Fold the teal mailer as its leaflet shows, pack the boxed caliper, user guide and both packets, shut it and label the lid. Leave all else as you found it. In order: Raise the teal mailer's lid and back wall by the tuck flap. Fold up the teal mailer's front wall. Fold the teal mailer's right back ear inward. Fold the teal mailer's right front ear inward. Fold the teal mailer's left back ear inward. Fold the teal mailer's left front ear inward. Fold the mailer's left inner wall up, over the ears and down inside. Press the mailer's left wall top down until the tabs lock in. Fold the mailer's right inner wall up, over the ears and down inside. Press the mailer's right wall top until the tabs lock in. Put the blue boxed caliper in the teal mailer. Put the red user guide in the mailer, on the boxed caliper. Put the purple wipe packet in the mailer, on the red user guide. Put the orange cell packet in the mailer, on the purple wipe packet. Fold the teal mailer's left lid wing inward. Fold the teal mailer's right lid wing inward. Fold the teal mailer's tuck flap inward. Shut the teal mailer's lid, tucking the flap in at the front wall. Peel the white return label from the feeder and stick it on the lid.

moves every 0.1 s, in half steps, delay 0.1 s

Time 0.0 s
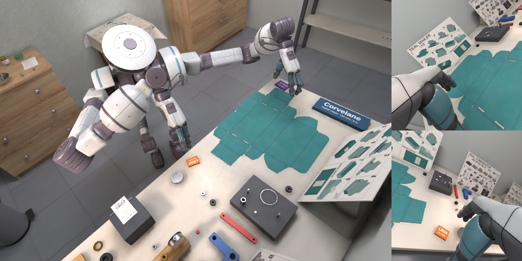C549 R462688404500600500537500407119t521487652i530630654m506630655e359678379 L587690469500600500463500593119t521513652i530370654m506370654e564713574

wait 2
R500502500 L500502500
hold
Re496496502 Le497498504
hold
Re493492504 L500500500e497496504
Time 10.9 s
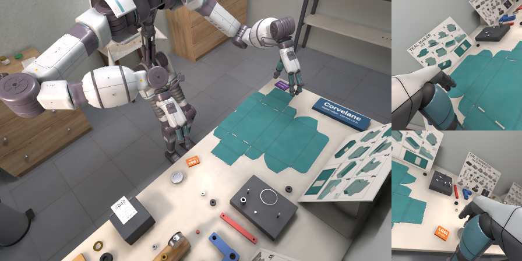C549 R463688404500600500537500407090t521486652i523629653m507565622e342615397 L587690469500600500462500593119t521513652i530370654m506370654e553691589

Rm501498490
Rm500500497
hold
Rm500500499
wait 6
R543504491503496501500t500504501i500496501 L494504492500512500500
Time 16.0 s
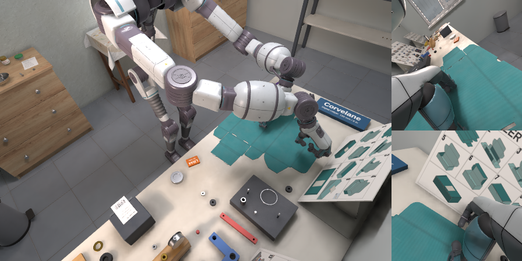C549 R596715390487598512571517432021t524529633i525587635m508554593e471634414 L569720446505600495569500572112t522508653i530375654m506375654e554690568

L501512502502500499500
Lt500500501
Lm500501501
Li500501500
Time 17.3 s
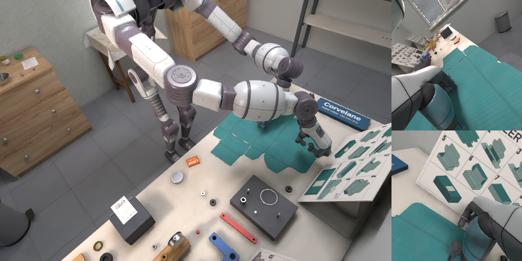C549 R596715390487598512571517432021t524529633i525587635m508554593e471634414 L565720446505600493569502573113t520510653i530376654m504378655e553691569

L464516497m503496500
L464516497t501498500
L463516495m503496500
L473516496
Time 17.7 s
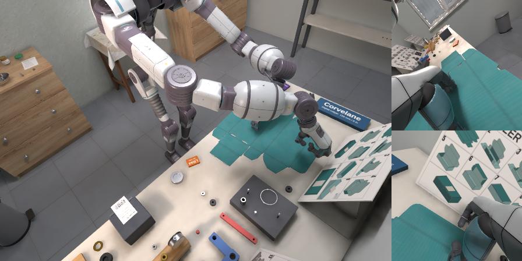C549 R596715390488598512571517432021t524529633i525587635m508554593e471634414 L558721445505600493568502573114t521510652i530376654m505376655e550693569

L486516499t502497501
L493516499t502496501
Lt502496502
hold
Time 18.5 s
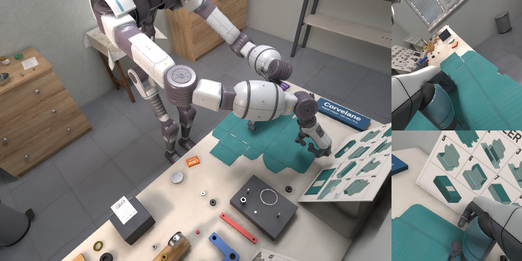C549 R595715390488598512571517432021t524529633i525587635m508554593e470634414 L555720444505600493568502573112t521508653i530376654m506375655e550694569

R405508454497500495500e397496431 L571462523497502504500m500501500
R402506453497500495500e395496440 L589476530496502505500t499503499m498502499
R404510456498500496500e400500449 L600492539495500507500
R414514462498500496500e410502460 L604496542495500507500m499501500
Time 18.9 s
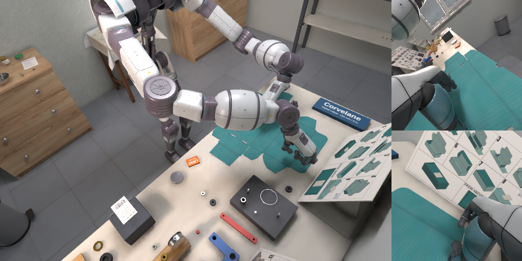C549 R578716381491599508572512432021t524529633i525587635m508554593e451634401 L568715449502600492569504572110t523506654i530376654m507374655e555689571

R435526471 L584508534496500505500
R458534482500500500500 L560518522496500502500
R480536493 L529530512
R490530499 L507530505
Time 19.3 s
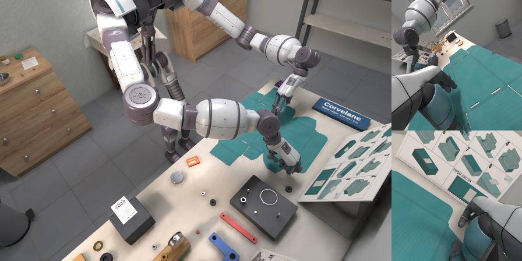C549 R564721375493600507572510431021t524529633i525587635m508554593e436635395 L586716456498599488569510572112t522508653i530376654m506375655e558686575

R493516504 L491518500
R489506506 L487506500
R486498503 L480500497
R480500501 L476502497
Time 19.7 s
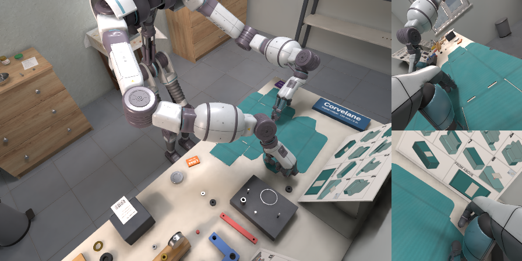C549 R562724375493599507572510431021t524529633i525587635m508554593e435637395 L586719456498599488569510572112t521508653i530376654m506375655e557687575

R477502499 L476502497
R476500497 L478502496
R476500497 L478502496
R477500499e481492490 L475502495
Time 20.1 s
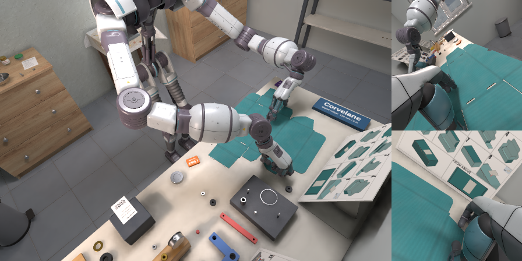C549 R557724375493599507572510431021t524529633i525587635m508554593e430637393 L581719456499599488569510572112t521509653i530376654m506375655e556688576

R478502496 L478502496
R483500498 L479502495
R490500499 L486500496
hold
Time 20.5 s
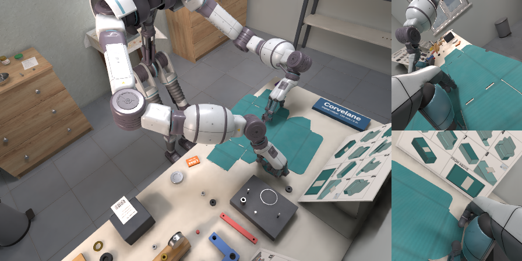C549 R553724375493600507572510431021t524529633i525587635m508554593e426636391 L576719455499599488569509572113t521509653i530376654m506375655e555690576

L499502498
hold
L500502500
hold
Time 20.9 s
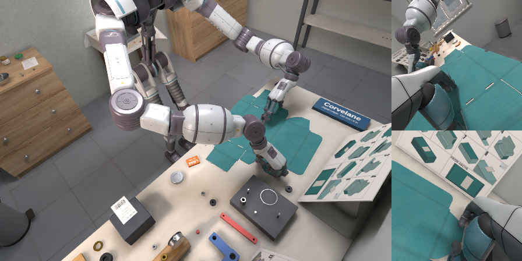C549 R552724375493599507572510431021t524529633i525587635m508554593e425636391 L575719454499599488569510572113t521509653i530376654m506375655e555690576

Lt501498501
hold
R499500498
R497500499
hold
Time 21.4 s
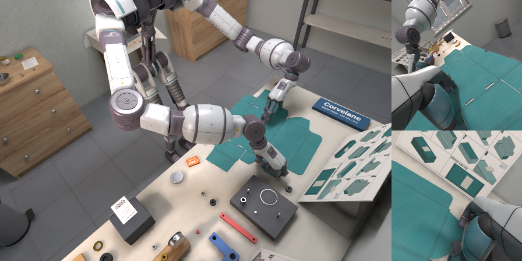C549 R552724374493599507572510431021t524529633i525587635m508554593e425636391 L575719454499599488569509572112t521508653i530376654m506375655e555690576

hold
hold
R515498494 Lt501499500
R531496490
R540498490
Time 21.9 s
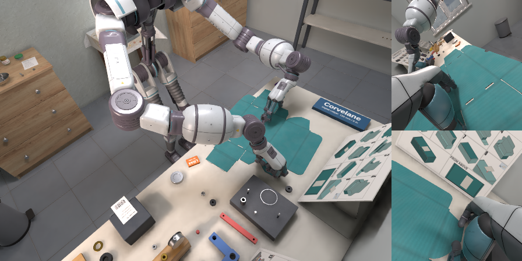C549 R553724374493599507572510431021t524529633i525587635m508554593e426636392 L575719454499599488569509572112t521508653i530376654m506375655e555690576

R536504492
R522512495 Lt500499500
R509516500
hold
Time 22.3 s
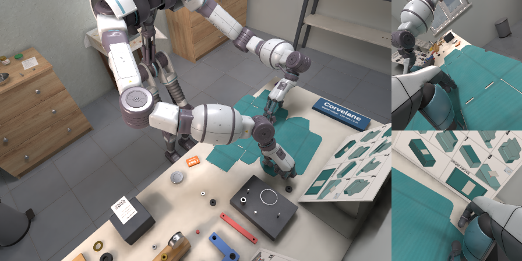C549 R560725372492599507572511432021t524529633i525587635m508554593e433637394 L575719454499599488569509572112t522508653i530376654m506375655e555690576

hold
R495506503i500500501
R488504507
R480504509
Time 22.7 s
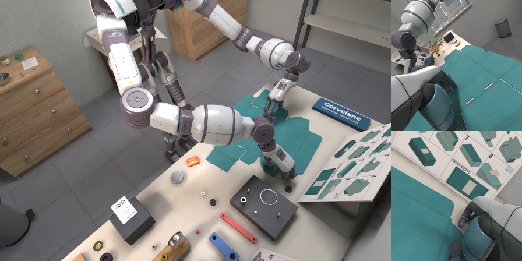C549 R560725373493599507572510431021t524529633i525587634m508554593e433638394 L575719454499599488569510572112t521508653i530376654m506375655e555690576

R476504506e480492493
R474504507i499501501
R474504507i499501502
R476504506
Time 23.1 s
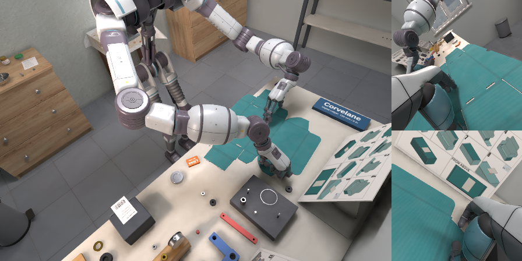C549 R555725374493600507572510431021t524529633i525587635m508554593e429636393 L575719454499599488569510572112t521508653i530376654m506375655e555690576

R480504504
R486506503
R492504502
hold
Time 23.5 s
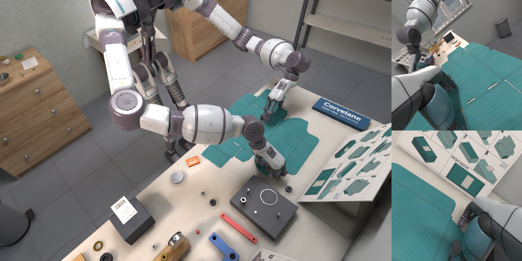C549 R552725375493600507572509431021t524529633i525587635m508554593e425636392 L575719455498599488569510572112t521508653i530376654m506375655e554690576

hold
hold
R514490497 L502506499504500498500
R532474496501500502500 L502510499508498494500
R564472504502500504500i500500499 L502510499509498491500
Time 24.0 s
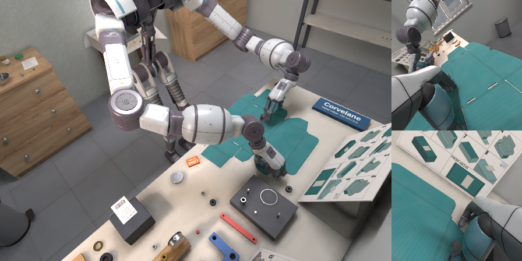C549 R552725375493599507572510431021t524529633i525588636m508554593e425636392 L575720455499599489569508572112t521508653i530376654m506375655e555690576

R587484514503500505500e592492528 L502510499507500492500
R603490522503500505500e609494539 L503512501508500494500
R606488520502500504500e610496548 L501516502510498493500t500501500
R598494527501500502500e601502553
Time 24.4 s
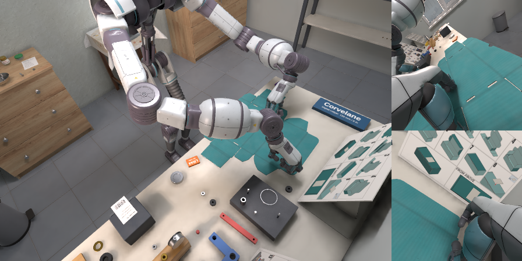C549 R569720378490599510572514432021t524529633i525588635m508554593e443635397 L576720454505600495569500572112t521507653i530376654m506374654e556689575

R588508537501500502500e590508554 Lm499503501
R581516550e580510552 Lm499504501
R577516554e571510552 L502518499507500496500
R565514549e559510550 L502518499m500504502
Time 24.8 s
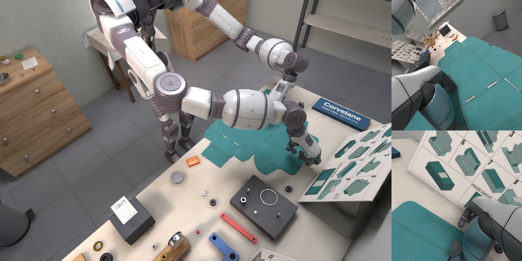C549 R588720386488599512571517432021t524529633i525588635m508554593e463636409 L575720455506600495568500573113t521509653i529376654m506374653e556689575

R549518537e545510542 Li501500500
R527520522e526510527 Lm499505502
R509522509e508510511 Lm499505502
R504512498
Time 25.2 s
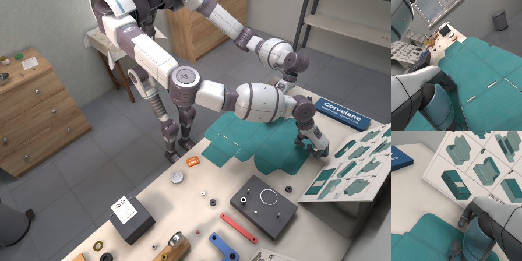C549 R598724395488599511571516432021t524529633i525588635m508554593e474638418 L576720454506600495569500573113t521509653i530376654m506374654e556689575

R501508497 L501518502m499505502
Li500499500
hold
Lm500505502
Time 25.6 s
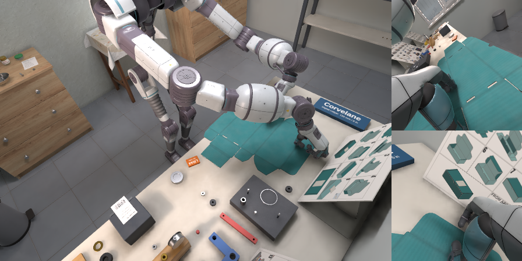C549 R598725395489599510572515432021t524529633i525587635m508554593e474639419 L575720454506600495569500573113t521509653i530376654m506375654e556689575

hold
Ri500500501
R498506501
R497506504 Lm500506502
R496506505
R494506506
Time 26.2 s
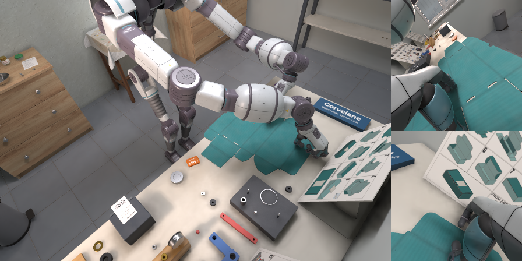C549 R598725395489599510572515432021t524529633i525587635m508554593e473639418 L575720454506600495569500573113t521509653i530375654m506375654e556689575

R494506506
R496506505
Ri500497500
R496508502
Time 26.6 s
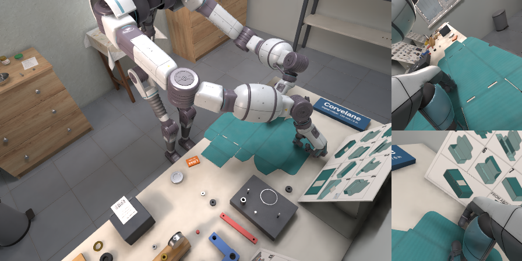C549 R597725396489599510572515432022t524529633i525590636m508554593e472639417 L575720454506600495569500573113t521509653i530375654m506375654e556689575

Ri500495499
hold
R502502499i501494499 Lm499507502
R500498504502500504500
R499494510505500504500i501494498
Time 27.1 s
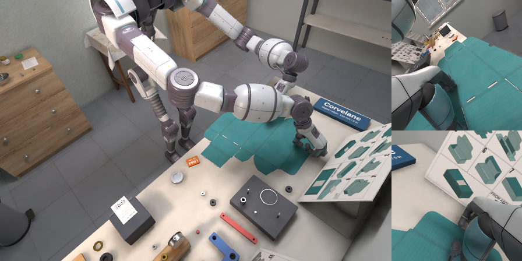C549 R597724396489599510572515432022t524529633i525590636m508554593e472639417 L575720454506600495569500573113t521509653i530375654m506375654e556689575

R499484510505498504500i501493498
R499474510505498504500i501491497
R496466509506500506500i501490497
R496464509506500506500i502489496
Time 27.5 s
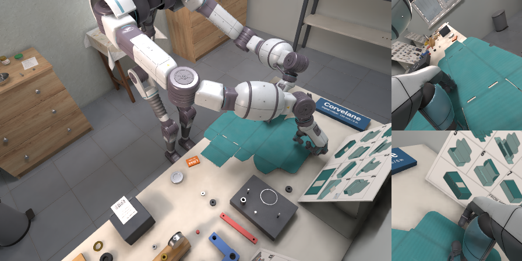C549 R596720397486598513571519433021t524529633i525587635m508554593e472637416 L575720454506600495569500572112t521509653i530375654m506376655e556689575

R496460505505500504500i500501500
R496458505505500504500i499505501
R492454506505500504500i499505502e491470484
R488452511e487468480 Lm499505502
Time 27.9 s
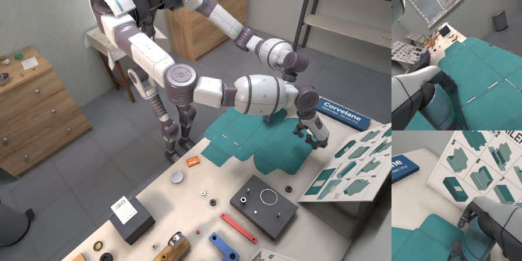C549 R595710399483597516571523433020t524529633i525586634m508554593e471633414 L575720454506600495569500573113t521509653i530375654m506376655e556689575

R484454517
R481454519501500502500
R480458518
R480464513 Lm499505501
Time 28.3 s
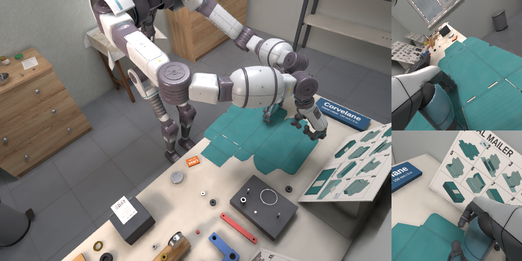C549 R590700403482597516571524433021t524529633i525587635m508554593e467627409 L575720454506600495569500573113t521509653i530375654m506376655e556688575

R489480508
R498496501
hold
hold
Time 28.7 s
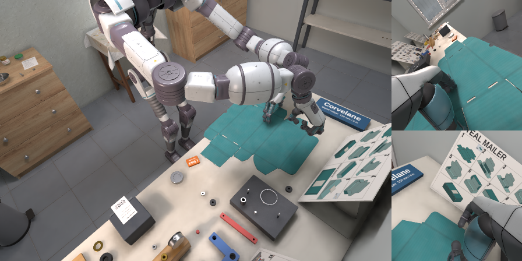C549 R588695405482597517571524434021t524529633i525587635m508554593e464625406 L575720454506600495569500573113t521509653i530375654m506376654e556689575

hold
hold
R504504498
R505506497
Lm499504502
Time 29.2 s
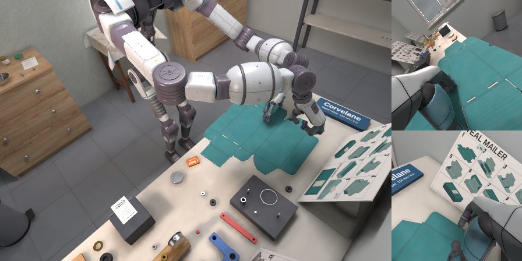C549 R588695405482597517571525434021t524529633i525587635m508554593e464625407 L575720454506600495569499573113t521509653i530375654m506376654e556689575

hold
hold
R518532483495500496500
R533562469490500490500e516524517
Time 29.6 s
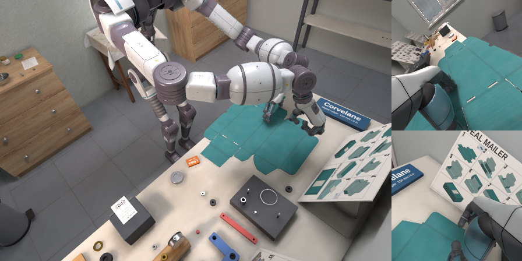C549 R589696404482597517571524434021t524529633i525587635m508554593e465625407 L575720454506600495569499573113t521509653i530375654m506376655e556688575

R539580468489502488500e520534521
R540576469489502488500e520536525
R531580477489500488500e517542523
R521574480490500490500e509538520 Lm499504501
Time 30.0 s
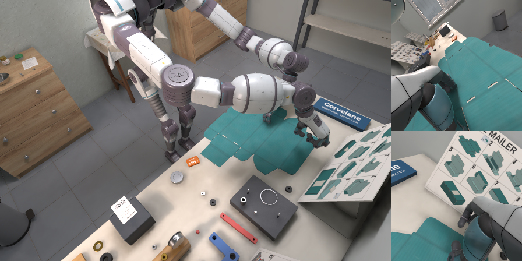C549 R597712398490599509572514432021t524529633i525587635m508554593e469631412 L575720454506600495569500573113t521509653i530375654m506376655e556689575

R510564485494500492500e503532514
R505548488494500494500
R502534495
R501524497
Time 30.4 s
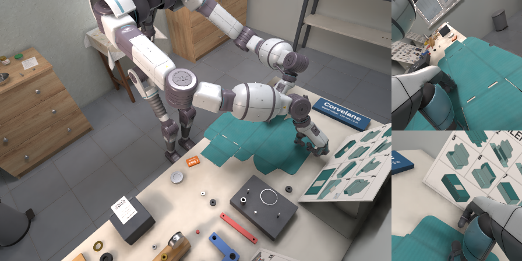C549 R599723395494600505572507431021t524529633i525587635m508554593e470638415 L575720454506600495569499572113t521509653i530375654m506376654e556688575

R502514499
hold
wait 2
R502506499
R504508498
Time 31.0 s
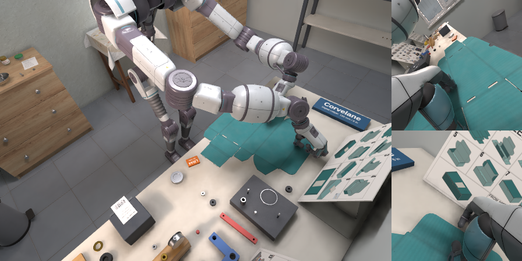C549 R598725395495600504572507431021t524529633i525587635m508554593e470640416 L575720454506600495569499573113t521509653i530375654m506376654e556688575

R504510498 Lm499504502
R503510501
R497510504
R495510507i500502501
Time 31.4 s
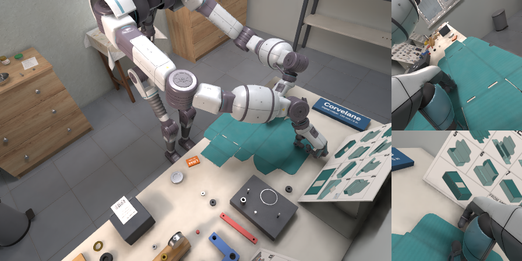C549 R599726395495600504572506431020t524529633i525586635m508554593e471640416 L575720454506600495569499573113t521509653i530375654m506376654e556688575

R494510506
R496510505
R496510505
hold
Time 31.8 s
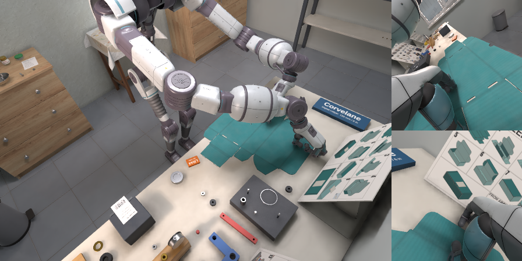C549 R598726396496600504572506431021t524529633i525588635m508554593e469640415 L575720454506600495569499573113t521509653i530375654m506376654e556688575

R498510501i500499501
R498510501i500498501
Lm500504502
Ri500497501
hold
Ri500496501
hold
R496510502i500496500
R496506502504500503500i500495500
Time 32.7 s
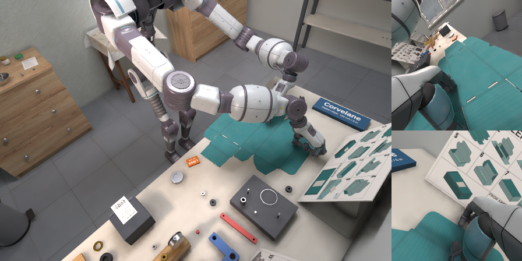C549 R597725396496600504572506431022t524529633i525589636m508554593e469640414 L575720454506600495569500573113t521509653i530375654m506376655e556688575

R496504500 L503520501
R496500500502500504500 Lm499504501
R496498502503500505500i501493499
R498494501i501493498
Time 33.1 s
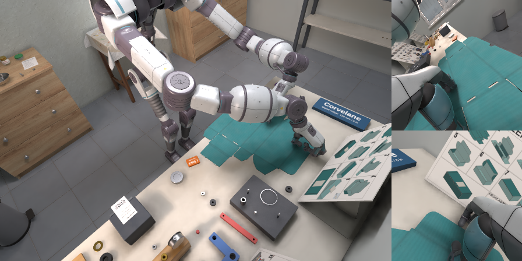C549 R597725397495600506572508431022t524529633i524590637m508554593e468640414 L575720454506600495569500573113t521509653i530375654m506376654e556688575

R501490502502500504500i501492497
R499490503503500505500i501492497 Lm498503502
R499490503505500504500
R501492502i501491496
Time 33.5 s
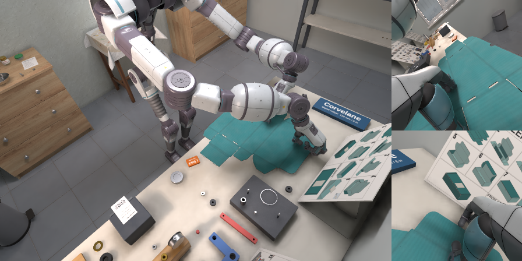C549 R597722396492599507572511431022t524529633i525590637m508554593e469638414 L575720454506600495569500572113t521509653i530375654m506376654e556688575

R501496502
R502500504501500502500i501491496
R500502504
hold
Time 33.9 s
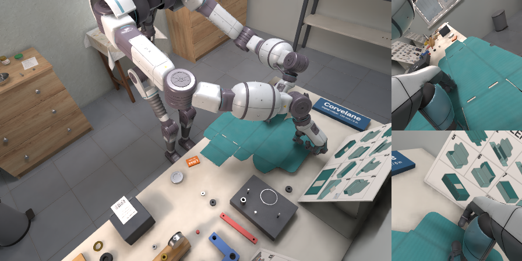C549 R597720396491599509572512431021t524529633i525588635m508554593e470638414 L575720454506600495569500572113t521509653i530375654m506376654e556688575

R500502504
R497492504504500503500i501491496 Lm498503502
R495480503506502506500e504482495
R493472504506502508500
R492468506506500508500i501491497
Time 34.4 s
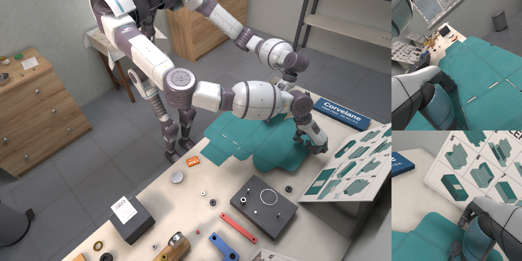C549 R596718396489599511571515431021t524529633i525587634m508554593e470636414 L575720454506600495569500572113t521509653i530375654m506376655e556688575

R491464509506500508500 Lm497503501
R491460512508500507500i501491498
R488458516506500508500
R485456519
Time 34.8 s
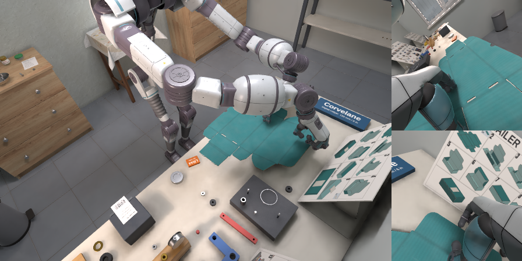C549 R594709397485598515570521431021t524529633i525587634m508554593e470631413 L575720454506600495569500572113t521509653i530375654m506376654e556688575

R485452522502498504500i500498500e482470480
R484450517i499506502e481466478
R482454517503500501500i499507502
R479464516i499505501 Lm499503502
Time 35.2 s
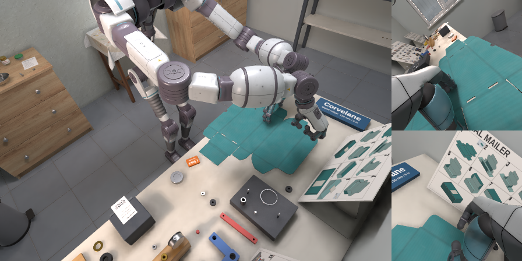C549 R591699402483597516570524432018t524529633i526582634m508554593e467626409 L575720455506600495569499572113t521509653i530375654m505376654e556688575

R487478509
hold
hold
hold
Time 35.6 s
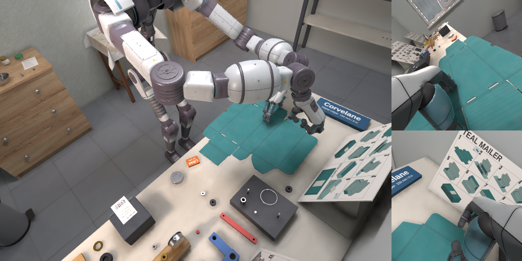C549 R587693405483597517570524432020t524529633i525587635m508554593e463623406 L575720454506600495569499572113t521509653i530375654m505376654e556689575

hold
hold
R525540484496502497500 L489496497
R549580469492502493500 L471478493507500496500
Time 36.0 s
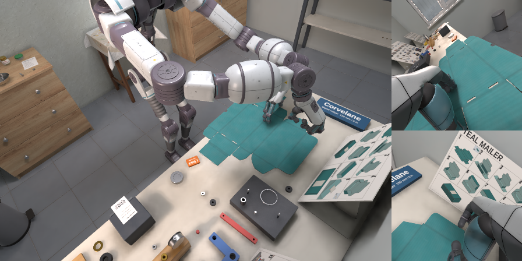C549 R587693405483597517569524432020t524529633i525587635m508554593e463623406 L575720454506600495569500572113t521509653i530375654m506376654e556689575

R553602467488502491500e540546540 L445478482504502498500m501500500
R544594472487502489500e532542538 L422488478500504500500m501498499
R528590480489502488500e522546533 L408502477499504503500m501498499
R516586487490500490500e514546526 L413510477497504504500
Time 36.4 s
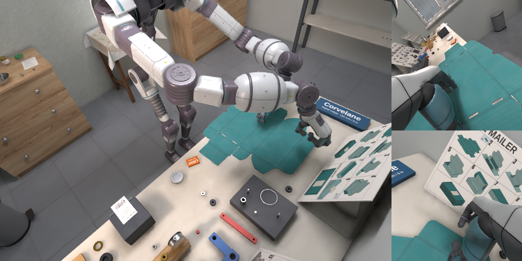C549 R598711398488599511569516430021t524529633i525587635m508554593e471632414 L565717451507600496570498571112t521509653i530375654m505377656e555690573

R508566494494500492500 L448524483
R502550499 L479538491
R500526500 L498538496
L501534502m500499500
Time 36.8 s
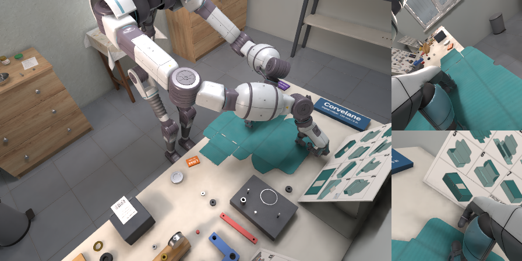C549 R600725396493599507570510429020t524529633i525587635m508554593e473639418 L552720447506600495571500570112t521509653i530375654m506377654e550694571

L501534502
R501508497 Li500501500m500498501
L503532501
Ri500501501
